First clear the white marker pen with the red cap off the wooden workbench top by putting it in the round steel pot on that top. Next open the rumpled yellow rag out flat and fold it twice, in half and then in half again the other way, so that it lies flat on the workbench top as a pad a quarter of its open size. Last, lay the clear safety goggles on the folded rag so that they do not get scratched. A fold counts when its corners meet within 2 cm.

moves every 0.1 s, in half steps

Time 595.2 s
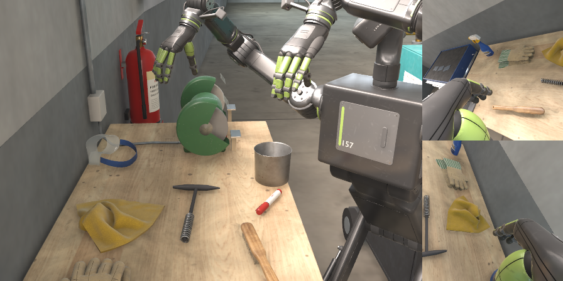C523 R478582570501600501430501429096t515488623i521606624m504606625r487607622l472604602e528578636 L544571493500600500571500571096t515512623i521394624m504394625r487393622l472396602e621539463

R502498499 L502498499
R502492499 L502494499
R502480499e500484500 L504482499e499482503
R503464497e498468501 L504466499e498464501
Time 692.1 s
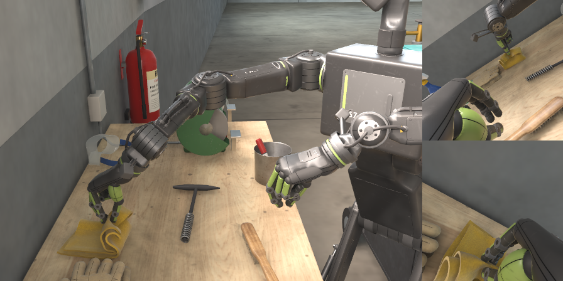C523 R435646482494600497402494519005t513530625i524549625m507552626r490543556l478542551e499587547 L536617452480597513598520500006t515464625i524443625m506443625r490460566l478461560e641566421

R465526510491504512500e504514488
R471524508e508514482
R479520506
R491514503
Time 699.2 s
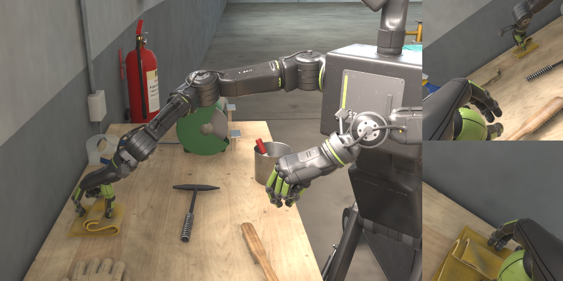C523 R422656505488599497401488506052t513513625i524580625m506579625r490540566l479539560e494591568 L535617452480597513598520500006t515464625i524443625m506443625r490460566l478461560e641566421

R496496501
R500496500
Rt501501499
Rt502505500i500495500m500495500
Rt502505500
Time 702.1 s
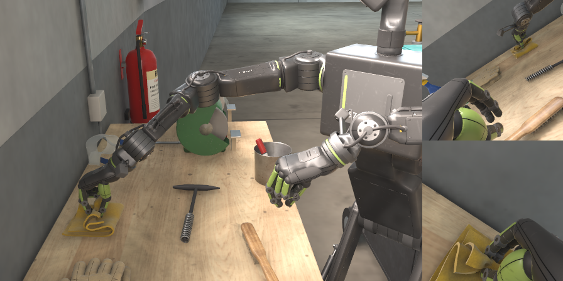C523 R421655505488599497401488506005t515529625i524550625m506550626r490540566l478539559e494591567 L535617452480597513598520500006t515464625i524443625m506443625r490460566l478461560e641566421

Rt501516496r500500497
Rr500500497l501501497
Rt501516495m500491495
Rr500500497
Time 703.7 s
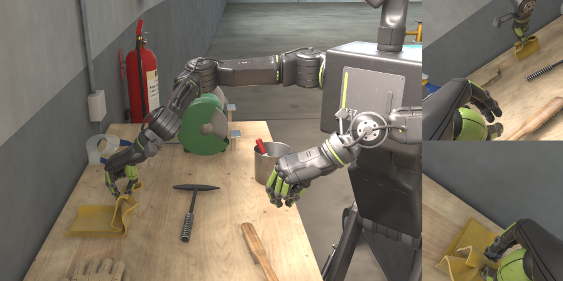C523 R442642504492600500400492505003t516531625i524549625m508549626r490543556l478542551e493583576 L535618452480597513598520500006t515464625i524443625m506443625r490460566l478461560e641565421

R576516498502500489500
R571534498502500489500
R561544499501500491500e500514494
R550544497500500494500e500510494
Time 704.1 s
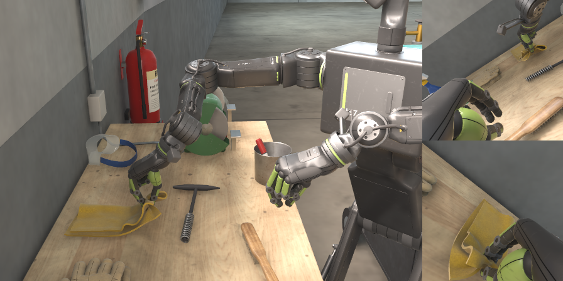C523 R457648503498600501400498505003t516531625i524549625m508549626r490543556l478542551e493585577 L535617452480597513598520500006t515464625i524443625m506443625r490460566l478461560e641565421

R538540499
R527530499
R515518501
R506504500
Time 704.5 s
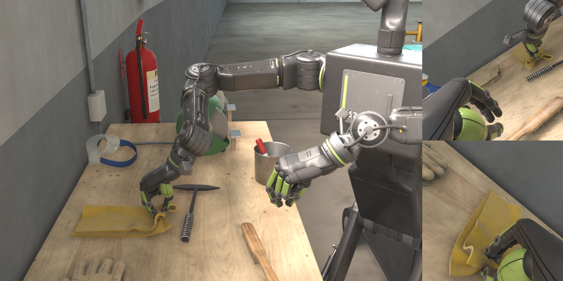C523 R463655503500600501400500505003t516531625i524549625m508549626r490543556l478542551e493588576 L535617452480597513598520500006t515464625i524443625m506443625r490460566l478461560e641566421

hold
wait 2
Ri498494498m497492496
Rt500509497i499502500m498500498r500499502l500499501
Rt499496499i501515502m499516500r500498506l501499503
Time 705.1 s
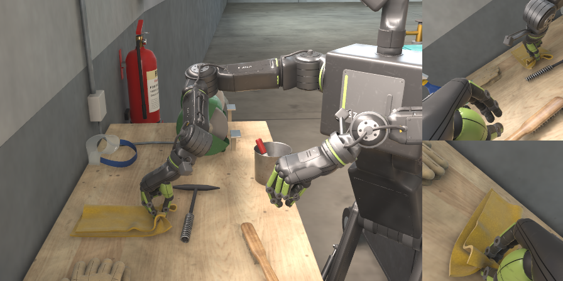C523 R463655503500600501400500505004t516532624i524551626m507551626r490542557l478541551e493588576 L535617452480597513598520500006t515464625i524443625m506443625r490460566l478461560e641566421

Rt499487500i502526501m500523500r500499506l501498507
R503498501t499484501i500521500m499520499r500498508l500498505
Ri499515498m499515499r500499505l500499503
Rt500495500i498506499r500499503l500500502
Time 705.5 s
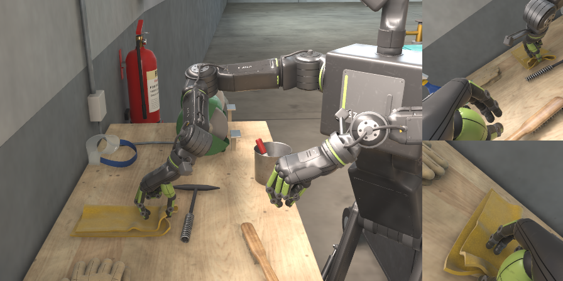C523 R463655503500600501400500505042t515517625i524575625m506574625r490540565l478539557e493588576 L535617452480597513598520500006t515464625i524443625m506443625r490460566l478461560e641566421

Rm500504500r500500501
Rr500500501l500500502
hold
R503494501
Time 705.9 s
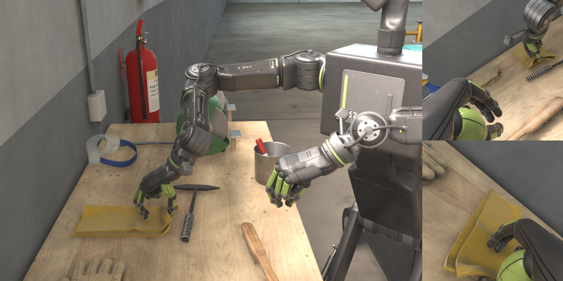C523 R463655503500600501400500505045t515517624i523577626m506577625r490540566l478539559e493588576 L535617452480597513598520500006t515464625i524443625m506443625r490460566l478461560e641566421

R504476501
R506456500l501500501
R500446500
R488446502
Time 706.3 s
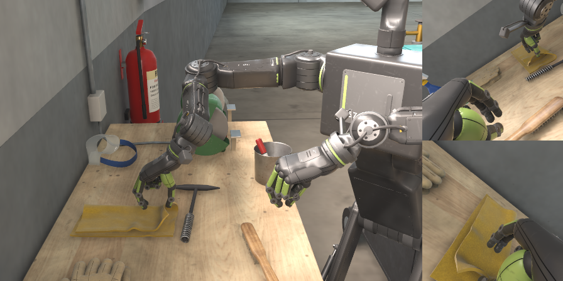C523 R463647503500600501400500505045t515517624i523577626m506577625r490540566l479539560e493585577 L535617452480597513598520500006t515464625i524443625m506443625r490460566l478461560e641566421

R456454503
R427464505
R411476507e499490485
R407486506t500501500e500490481
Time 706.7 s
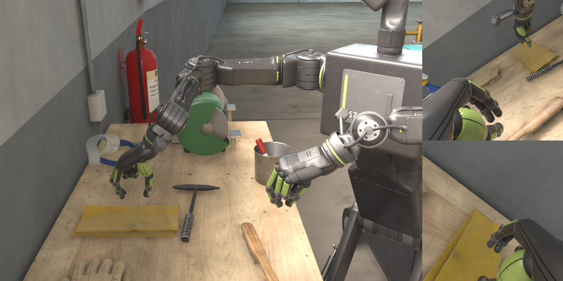C523 R447641504501600501400501505045t515517624i523577626m506577625r490540566l479539560e493583577 L535617452480597513598520500006t515464625i524443625m506443625r490460566l478461560e641566421

R410498505t501505500i500497500m500498500r500500499l500500499
R415508505t500503500m500497500r499500500l500499500
R421518505t500505499r500500499l500500499
R427524505t500500499m501500500r500500501l500500501
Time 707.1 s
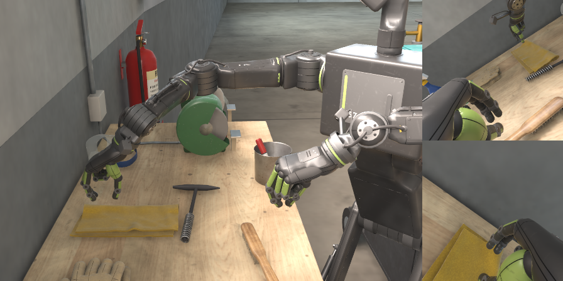C523 R428644505502600501400501505037t515521624i523574625m506574625r490540566l479539559e493584570 L535617452480597513598520500006t515464625i524443625m506443625r490460566l478461560e641566421

R444520503501500504500t500499500i500499500m500499500
R463514503t500499501
R484506502m500499500
Rr500500499
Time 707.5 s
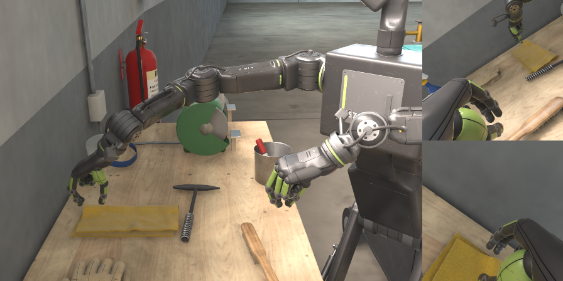C523 R421647506501600501400501504038t515520625i523573625m506573625r490540567l479539560e494587564 L535617452480597513598520500006t515464625i524443625m506443625r490460566l478461560e641566421

R503496501l500500499
hold
R507496502498498501500t500494500i500505500m500505500
R525494504500486500500t500492500i500508500m500508500
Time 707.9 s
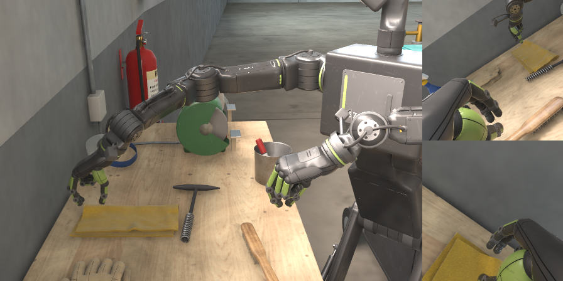C523 R422646506500600501400500503042t515518625i523576626m506576625r490540566l478539559e494587564 L535617452480597513598520500006t515464625i524443625m506443625r490460566l478461560e641566421

R548490508500472500500
R576484515500456500500
R595480521500446500500e501482602
R604478522499440498500
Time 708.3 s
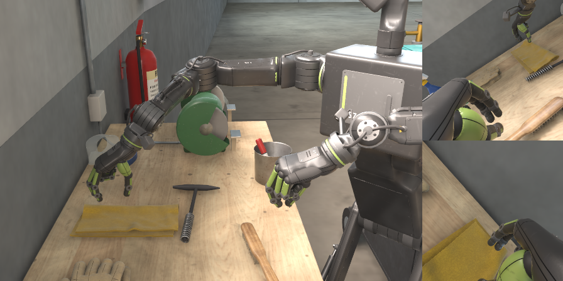C523 R438643509499600501405499469053t515513625i523581625m506581625r490540566l478539559e493584583 L535617452480597513598520500006t515464625i524443625m506443625r490460566l478461560e641566421

R605480520499438498500
R597484514499434498500
R589492510500432500500
R577500506500430500500
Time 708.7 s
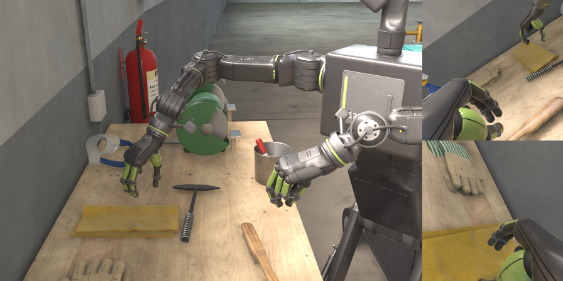C523 R457641512498600500430499428053t515513625i523581625m506581625r490540566l478539559e497583600 L535617452480597513598520500006t515464625i524443625m506443625r490460566l478461560e641566421

R566508502499428498500
R558512500499428498500
R551514499500432500500e502500506
R538510499500448500500
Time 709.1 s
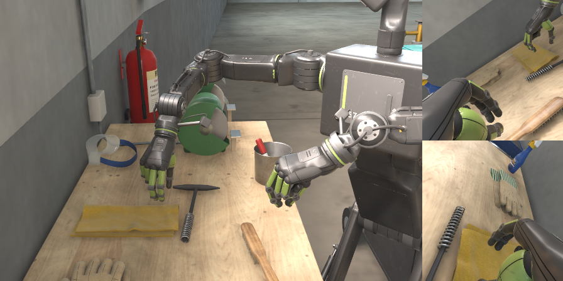C523 R468644512498600499474499404053t515513625i523581625m506581625r490540566l478539559e499584606 L535617452480597513598520500006t515464625i524443625m506443625r490460566l478461560e641566421

R526506497500464500500
R515502499500482500500
R506498500
hold
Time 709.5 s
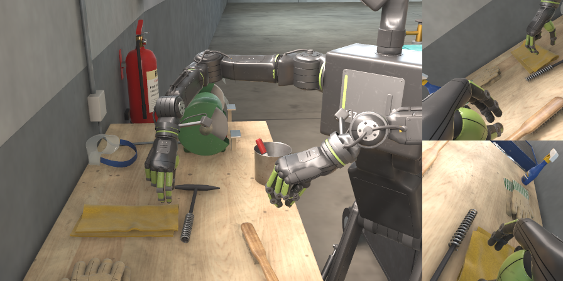C523 R470645511499600499485499401053t515513625i523581625m506581625r490540566l478539559e499584605 L535617452480597513598520500006t515464625i524443625m506443625r490460566l478461560e641566421

R504498501499500498500
hold
R502496499
R502496499
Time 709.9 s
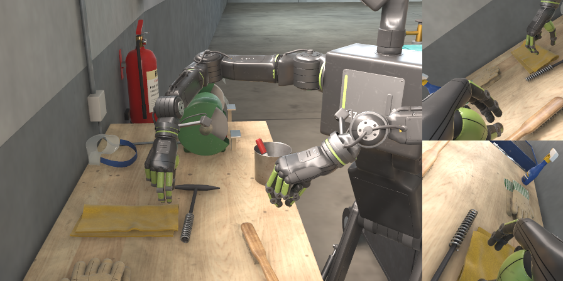C523 R470645511499600499485499401053t515513625i523581625m506581625r490540566l478539559e499584605 L535617452480597513598520500006t515464625i524443625m506443625r490460566l478461560e641566421

Re496488495
Re496480495
Re497474492 Le498498501
R503498501e497472492 Le498498501
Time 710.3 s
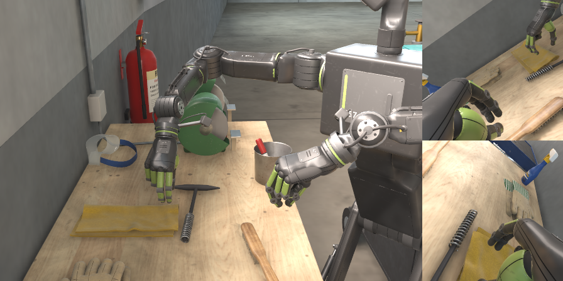C523 R471645511500600499485499401053t515513625i523581625m506581625r490540566l478539559e499581605 L535617452480597513598520500006t515464625i524443625m506443625r490460566l478461560e641565421

R503498501501500502500e498470490
R503496501e498470490
Re498472490
Re498472488
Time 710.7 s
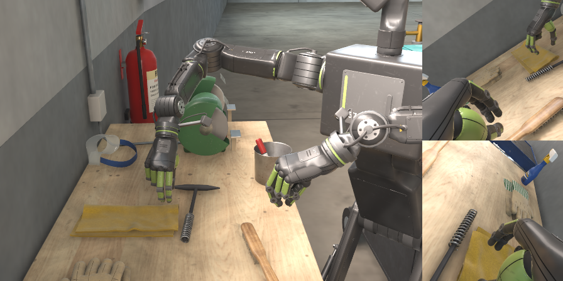C523 R471644511499600499485499401053t515513625i523581625m506581625r490540566l478539559e499574603 L535617452480597513598521500006t515464625i524443625m506443625r490460566l478461560e641565421

Re499468485
R503498501
hold
hold
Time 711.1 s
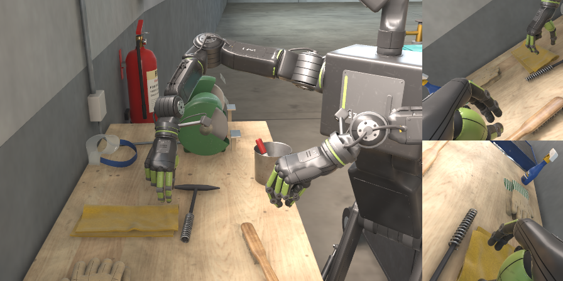C523 R471645512499600499485499401053t515513625i523581625m506581625r490540566l478539559e499570602 L535617452480597513598520500006t515464625i524443625m506443625r490460566l478461560e641566421

hold
hold
R503512497
R504528494
R505540492e491526486
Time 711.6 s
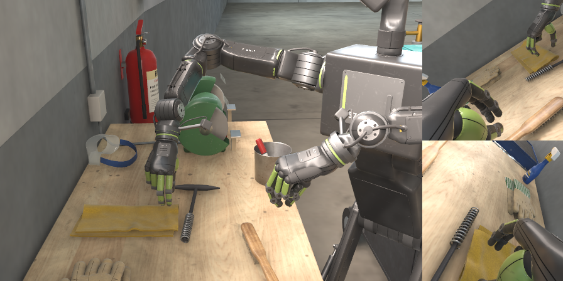C523 R471648511499600499485499401053t515513625i523581625m506581625r490540566l478539559e498571601 L535617452480597513598520500006t515464625i524443625m506443625r490460566l478461560e641566421

R505542492e491534488
R503534497
R505524496
R504510492e496512489
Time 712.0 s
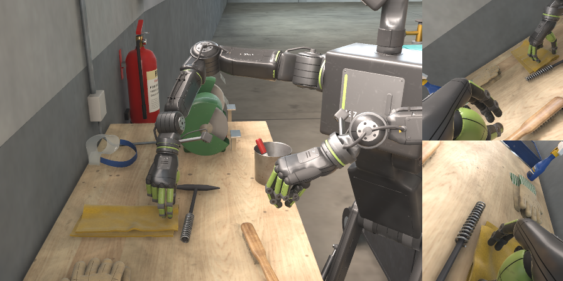C523 R471656510499600499485499401053t515513625i523581625m506581625r490540566l478539559e497576599 L535618452480597513598520500006t515464625i524443625m506443625r490460566l478461560e641565421

R505508490e495514487
R503504486
R502500482
R502500482
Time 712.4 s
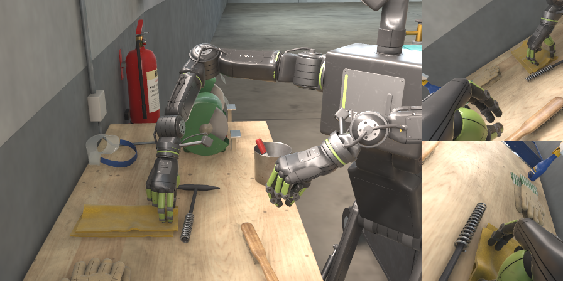C523 R471657507499600499485499401053t515513625i523581625m506581625r490540566l478539559e496578596 L535617452480597513598520500006t515464625i524443625m506443625r490460566l478461560e641565421

R502498482
R502498487
R502498493
R503498497
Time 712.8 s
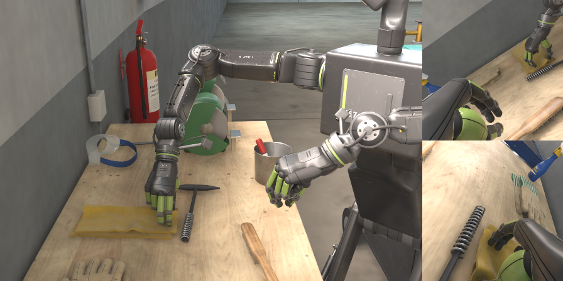C523 R471658504499600499485499401053t515513625i523581625m506581625r490540566l478539559e495578593 L535617452480597513598520500006t515464625i524443625m506443625r490460566l478461560e641565421

hold
hold
Rt500499499
hold
R504498499
hold
hold
Rt500501501
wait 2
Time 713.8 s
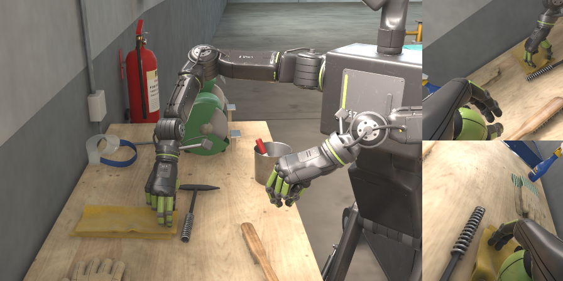C523 R471658504499600499485499401054t515512625i523581625m506581625r490540566l478539559e495578593 L535617452480597513598520500006t515464625i524443625m506443625r490460566l478461560e641565421

R504500499
R504502499
R503504501
R503504501t501500499
